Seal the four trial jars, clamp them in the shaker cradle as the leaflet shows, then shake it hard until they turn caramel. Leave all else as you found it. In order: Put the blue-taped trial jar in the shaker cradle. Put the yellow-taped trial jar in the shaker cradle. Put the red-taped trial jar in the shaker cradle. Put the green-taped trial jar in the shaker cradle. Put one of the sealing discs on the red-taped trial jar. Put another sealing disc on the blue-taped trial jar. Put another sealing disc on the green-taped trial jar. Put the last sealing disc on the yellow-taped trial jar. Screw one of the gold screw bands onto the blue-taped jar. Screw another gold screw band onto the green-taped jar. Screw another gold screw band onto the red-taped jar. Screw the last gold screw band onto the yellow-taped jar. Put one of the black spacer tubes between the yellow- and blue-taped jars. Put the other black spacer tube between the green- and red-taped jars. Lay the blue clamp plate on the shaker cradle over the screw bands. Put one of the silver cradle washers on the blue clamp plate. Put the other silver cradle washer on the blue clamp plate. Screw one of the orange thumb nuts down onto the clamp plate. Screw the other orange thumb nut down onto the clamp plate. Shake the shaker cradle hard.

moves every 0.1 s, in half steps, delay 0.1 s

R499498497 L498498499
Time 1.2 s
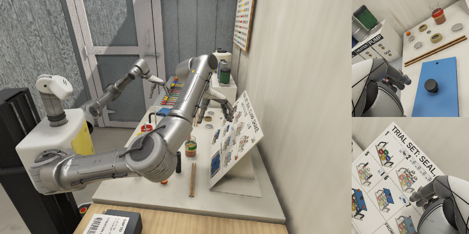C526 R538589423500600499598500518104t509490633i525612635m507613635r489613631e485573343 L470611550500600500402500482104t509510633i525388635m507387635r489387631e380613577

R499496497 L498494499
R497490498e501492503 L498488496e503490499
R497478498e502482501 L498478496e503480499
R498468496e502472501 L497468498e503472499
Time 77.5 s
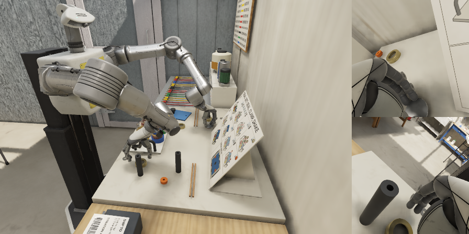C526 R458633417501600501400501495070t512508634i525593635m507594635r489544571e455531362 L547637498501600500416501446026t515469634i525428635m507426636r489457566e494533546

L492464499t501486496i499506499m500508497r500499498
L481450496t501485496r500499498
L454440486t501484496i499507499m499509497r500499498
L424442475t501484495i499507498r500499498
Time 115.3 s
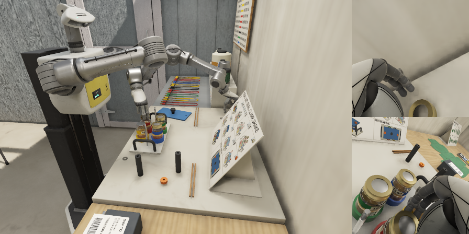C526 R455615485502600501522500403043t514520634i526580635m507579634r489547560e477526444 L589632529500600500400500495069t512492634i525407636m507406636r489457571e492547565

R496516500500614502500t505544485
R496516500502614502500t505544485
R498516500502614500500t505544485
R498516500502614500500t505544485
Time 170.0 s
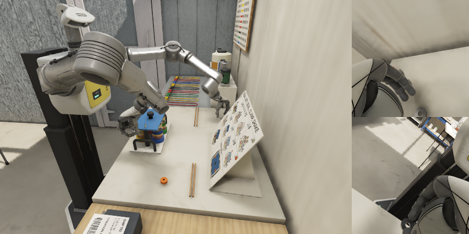C526 R447613436501600500401501511006t517535622i518566623m507547570r489545562e456516368 L572635525501600500416501446050t513482634i525416635m507417636r489457571e493541562

R551444554500466500500
R549470550500470498500
R539500539500476498500e536502564 L498498500
R521526524498486500500
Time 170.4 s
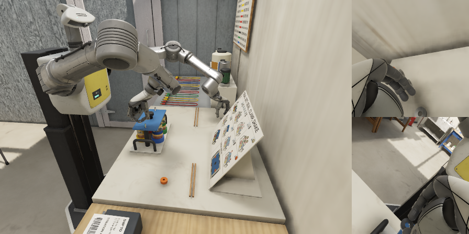C526 R458601446500600501401500487006t517535623i518566623m507548569r489546561e463511382 L572635525501600500416501446050t513482634i525416635m507417636r489457571e493541562

R507530509500494500500
R500518502
hold
R498498498500498498500
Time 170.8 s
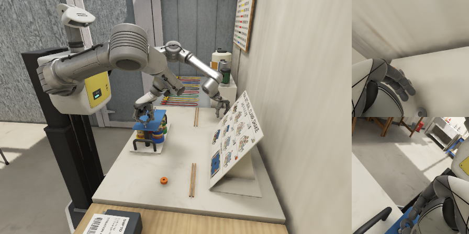C526 R461606449499600501402499480006t517535623i518566623m507548569r489546561e467514388 L573635525501600500416501446050t513482634i525416635m507417636r489457571e493541562

hold
R498498500
hold
R498500502
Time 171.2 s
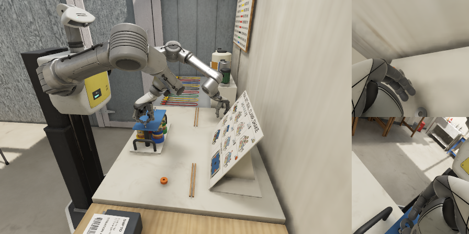C526 R461606449500600500402500479006t517535623i518566623m507548569r489546561e467514388 L572635525501600500416501446050t513482634i525416635m507417636r489457571e493541562

R498502502
R498506502
R498510500
R498512498
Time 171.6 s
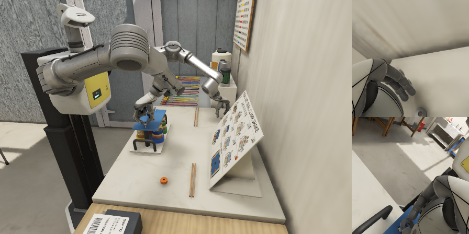C526 R461607450500600500402500479006t517535623i518566623m507548569r489546561e468514389 L572635525501600500416501446050t513482634i525416635m507417636r489457571e493541562

R498508498
hold
Rt500507497m500501499r500501500
Rt500507497
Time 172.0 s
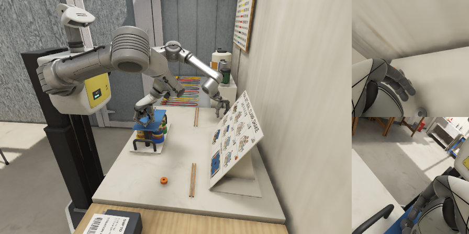C526 R461609450500600500402500479006t517535623i518566623m507548568r489546561e468516389 L572635525501600500416501446050t513482634i525416635m507417636r489457571e493541562

Rt500507497
R498504498t500508498
R498510498t500508498
R498514498t500507498
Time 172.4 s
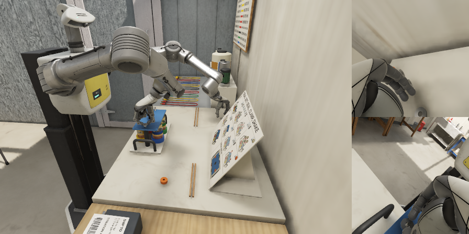C526 R461609450500600500402500479006t517535622i518566623m507549568r489546561e468516389 L572635525501600500416501446050t513482634i525416635m507417636r489457571e493541562

R498514498t500507497
R496510499t500507497
Rt500507497
Rt500507498
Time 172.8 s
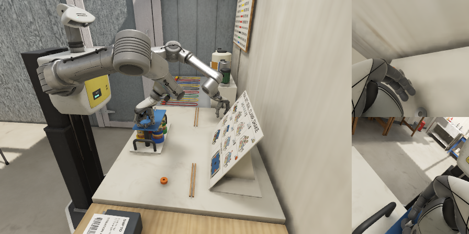C526 R461612450500600500402500480006t517535622i518566623m507549568r489546561e469518389 L572635525501600500416501446050t513482634i525416635m507417636r489457571e493541562

R498498500t500508498
Rt500508498
Rt500508497 Lt500501501i500499501m500500499
Rt500508497 Lt499506502i499492502m499511495
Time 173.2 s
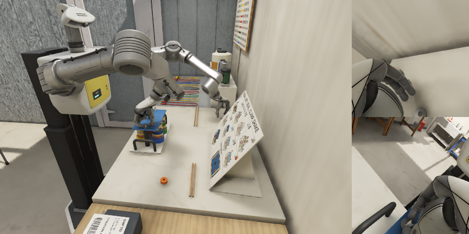C526 R461612450500600500402500480006t517535623i518566623m507549568r489546561e469518389 L572635525501600500416501446050t513482634i525416635m507417636r489457571e493541562

Rt500508497 Lt497516501i495482501m499525479
Rt500507497 Lt496523499i492477499m500532459
Rt500507497 Lt497521498i494481497m501524455
Rt500507497 Lt498513498i496490498m501511468
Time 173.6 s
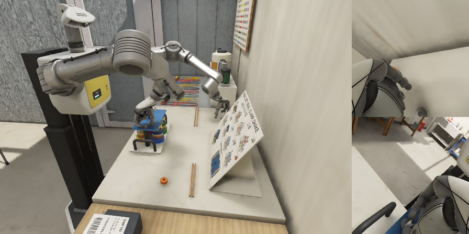C526 R461612450500600500402500479006t517535622i518566623m507549568r489546561e469518389 L572635525501600500416501446065t510501635i519394636m505447604r489457571e493541562

Rt500508498
Rt500508498 Lm500500495
Rt500508498 Lm500500498
Rt500507497 Lt500497501i499507501
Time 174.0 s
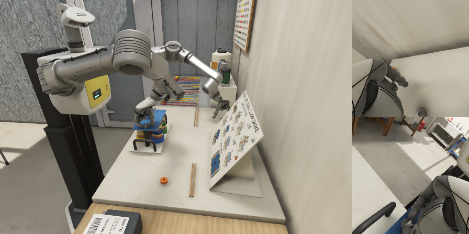C526 R461612450500600500402500479006t517535623i518566623m507549568r489546561e469518389 L572635525501600500416501446073t509510633i517388634m506453581r489457571e493541562

Rt500507497 L498500498t501493501i499511501
Rt500507497 Lt502490501i500513501
Rt500507497 L498502498t502490500i500511500
Rt500507498 L498504500t501491500i500510496
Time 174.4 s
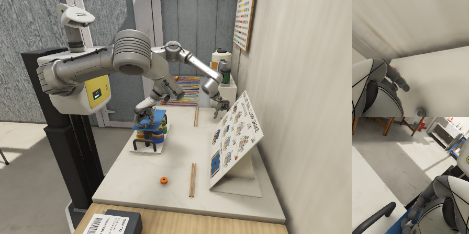C526 R461612450500600500402500479006t517535622i518566623m507549568r489546561e469518389 L572635525501600500416501446058t510501634i516401636m506453580r489457571e493541562

Rt500508498 L496504500t502492498i500510492
Rt500508498 L496504499t502491495i500510490
Rt500508497 L496504499t502490492i500510492
Rt500507497 L496506500t503490490i501510496
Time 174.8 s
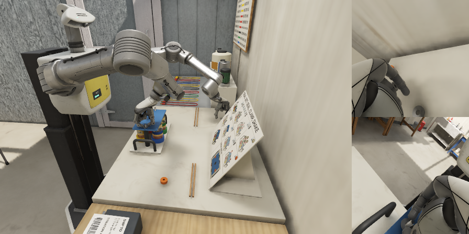C526 R461612450500600500402500479006t517535623i518566623m507549568r489546561e469518389 L572637525501600500416501446042t512491633i516414628m506453580r489457571e493542562

Rt500507497 L498506500t502490492i500504498
Rt500507497 L498506500t502491496i500503500
Rt500507498 L498506500t500498502i501504499
Rt500507498 L496506499t499493503i502513496m500500497r500500498
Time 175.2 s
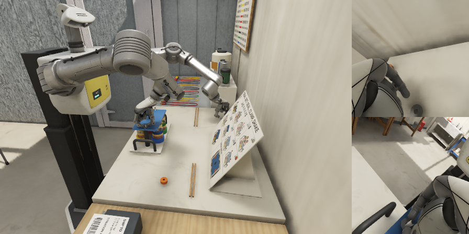C526 R461612450500600500402500479006t517535622i518566623m507549568r489546561e469518389 L572638525501600500416501446024t515478622i517422624m506453580r489457571e493543561

Rt500508498 L496506499t499504500i500501500m500500499r500500501
Rt500508497 L498508498t500501497m500500501r500500501
Rt500508497 L498508498m500500502
Rt500508497 L498508498t501498499
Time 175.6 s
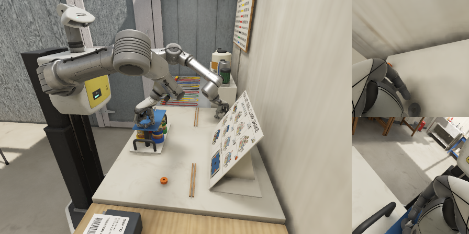C526 R461612450500600500402500479006t517535622i518566623m507549568r489546561e469518389 L572641525501600500416501446024t515479623i517425623m507453580r489457571e493544561

Rt500507497 L498508498t500495499i500503499
Rt500507497 L498506500t501487498i502512496m500500497r500500497
Rt500507497 L496502500t500498500i500499500m500499500r499500500
Rt500508498 Lm500500501r500500501
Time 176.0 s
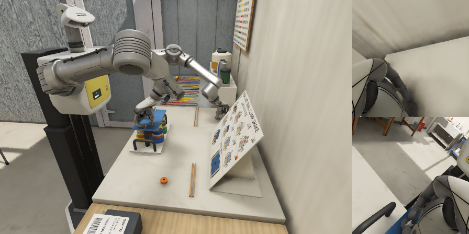C526 R461612450500600500402500479006t517535622i518566623m507549568r489546561e469518389 L572642525501600500416501446013t516471621i518431622m507453579r489457570e493546560

Rt500508498 Lm500500502
Rt500507498 Lt499504501i499495502
Rt500504499i501496498 Lt500497500i500502501
R498496500t500500499i500500501 L498498500t501493500i500507501
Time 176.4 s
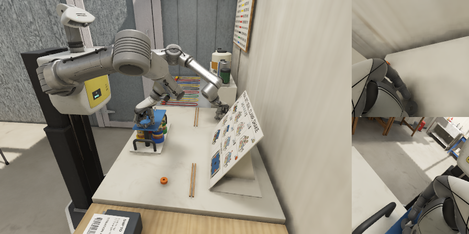C526 R461612450500600500402500480006t517535622i518566623m507549568r489546561e469518389 L572642524501600500416501446019t516474622i518425623m507453580r489457572e493546560

Rt500499500i500501500 Lt502489500i501510501
Lt500498500i500502500r500500499
R498486498t500498500i500502499m500500501r500499501 L496502499t500495499i501505498m500500498r500500498
R499464494t499494500i499505500m500499506r500498505 Lt500496499i501505498m500500496r500500497
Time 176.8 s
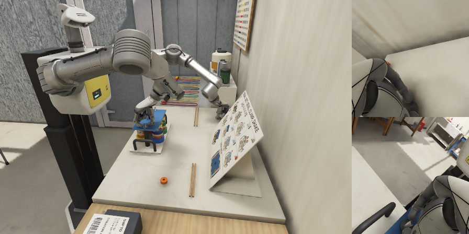C526 R461611450500600500402500479007t517534622i518567624m507549568r489546561e469517389 L572642525501600500416501446008t517467622i518432623m507453580r489457571e493546560

R507456479500494500500t499492500i499508500m500498508r500497507 Lr500500497
R518468451500484500500t499493500m500498508r500498507 Lt500495499m500500497r500500497
R529492426500474500500m500500506r500499506 L498488500t500495499m500500497r500500497
R537516411500470500500m500500504e484504468 L496466500t500495499m500500497r500499497
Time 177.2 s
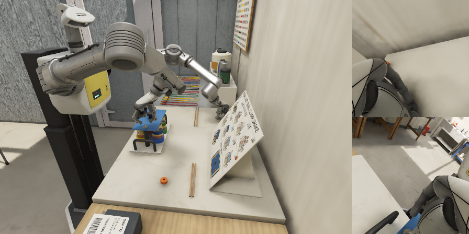C526 R464604443500600501404500472018t516527622i517575623m507547576r489543568e466513385 L572642525501600500416501446007t517466622i519433623m507453576r489457568e493546560

R538534404498468500500m500500503e488512469 L481444494
R534544403498468498500e491520473 L452436486500498500500t501494498i501506498m500499498r500499498
R532548405498468498500 L427436481t501493498i501507498m500499497r500499498e490436517
R533550407498470498500 L410442477t501492497i501508497r500499497
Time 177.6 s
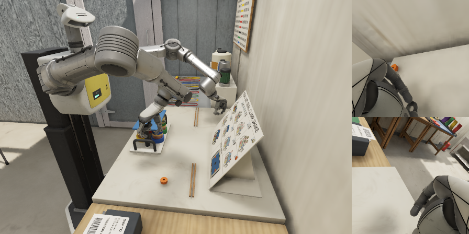C526 R471610426500600501411500454019t516526622i517575623m507547580r489543571e462515378 L568633523501600500416501446007t517466622i519433623m507453573r489456565e492538564

R533552411498470498500 L404448474500498502500t501492498m500500497
R533552411498470498500 L400456474t501492497m500499497r500499498
R533552413498468498500 L400460474
R533552413498468498500 L400460474500498504500
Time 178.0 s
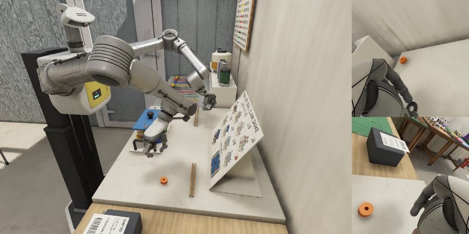C526 R479622405499600501425500434019t516526622i517575623m507547580r489543571e460520371 L547622518502600500417502445007t517466622i518433624m507452569r489454562e489525568

R531546424498474498500 L400460474t501492498r500499499
R525536440498480498500e499516492 L398462475500496502500
R515524462498486498500e502512498 L398462475
R506510483e505502505 L400462474
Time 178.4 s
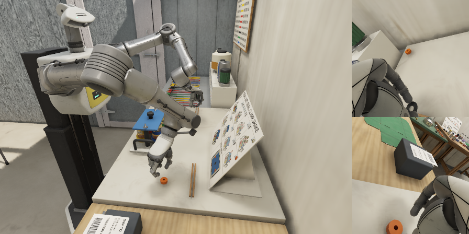C526 R486631390499600501438500422019t516526622i517575623m507547580r489543571e458524367 L526614512502600500418501443007t517465623i518433624m507451568r489453561e487517569

Re505502505 L400462474500498504500
R498498502 L398464475
L396468475500498502500e497472464
L398470475500498502500
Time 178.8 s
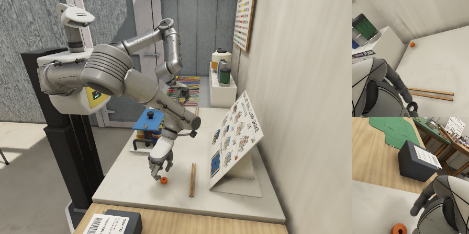C526 R486632389499600500439500421019t516526622i517575623m507547580r489543571e458524368 L506606507502600499418501442007t517465623i518433624m507451568r489453561e485510565

L398472475
L398478473502498502500
L396486473
L394494475500496502500e508498420
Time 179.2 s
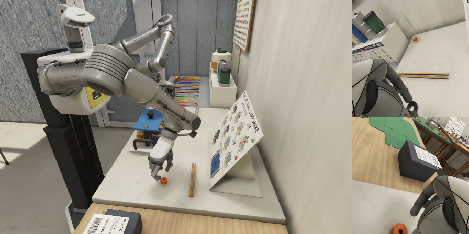C526 R486632389500600500439500421019t516526622i517575623m507547580r489543571e458524368 L485601501502600500419502441007t517465623i518433624m507451568r489453561e485505556

L409506479
L437524484
L467528492
L486516500t500493498
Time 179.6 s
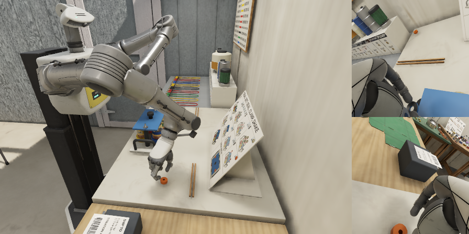C526 R486632389500600500439500421019t516526622i517575623m507547580r489543571e458524368 L470603497502600500420501440007t517465623i518433624m507451568r489453561e487506540

Lt500496499i501505498
Lt500497499i501504498m500501502r500501501
Lr500501502
Lm500501503r500502503
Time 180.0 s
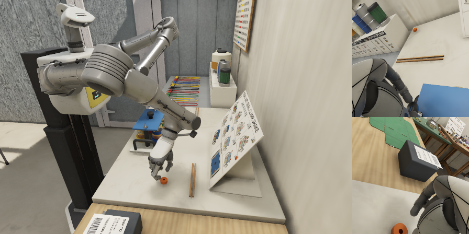C526 R486632389500600500439500421019t516526622i517575623m507547580r489543571e458524368 L469605497501600500420501440007t517466623i518433623m507452569r489454561e488508538

Lt500496499
hold
L499500504
hold
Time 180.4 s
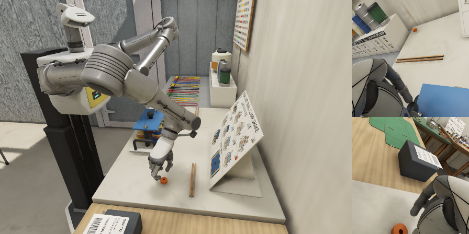C526 R486632389500600500439500421019t516526622i517575623m507547580r489543571e458524368 L469605497501600500420501440007t517466623i519434623m507452571r489455564e488508538

hold
hold
L496502499
L496506499
L496508499
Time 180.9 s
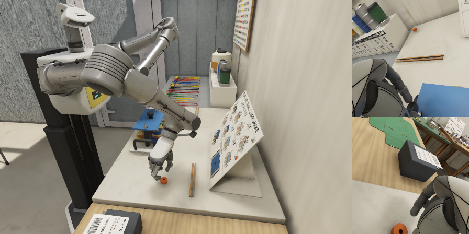C526 R486632389500600500439500421019t516526622i517575623m507547580r489543571e458524368 L468606497501600500420501440007t517466623i519434623m507452571r489455564e488509538

L498510500
L498512502
L496510502
L496508502t500494498
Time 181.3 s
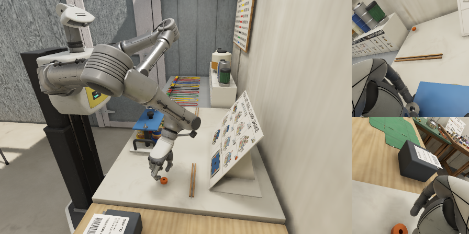C526 R486632389500600500439500421019t516526622i517575623m507547580r489543571e458524368 L468608497501600500420501440007t517466623i519434623m507452571r489455564e489510536

Li500505499r500499499
L496502502t501494498m500499498r500499498
Lt501493497i501506498
L496502502t501492497i501507498m500499497r500499498
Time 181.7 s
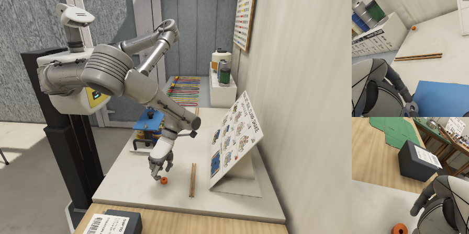C526 R486632389500600500439500421019t516526622i517575623m507547580r489543571e458524368 L468608497501600500420501440006t517465623i518434623m507452571r489454563e489511536

L496508502t501492497
L496514502t501492497
L496518502t501492497
L495520505
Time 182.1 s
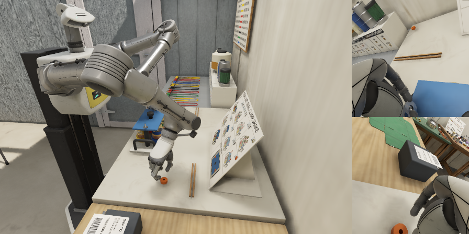C526 R486632389500600500439500421019t516526622i517575623m507547580r489543571e458524368 L469609497501600500420501440006t517464622i518434622m507451568r489453561e489512535

Lt500495499i501505499r500500499
Lt500496500
L498500502t500496500
L498500502t499503502i499497502m500502512r500503511
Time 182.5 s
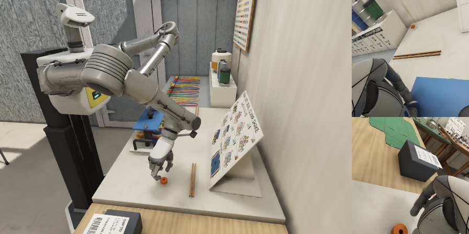C526 R486632389500600500439500421019t516526622i517575623m507547580r489543571e458524368 L468612497501600500420501440000t518460621i519438622m507451568r489453560e490514535

hold
hold
L500498500t500497499i500503499m500499502r500500502
L502498498t501493498i501506498m500500497r500500497
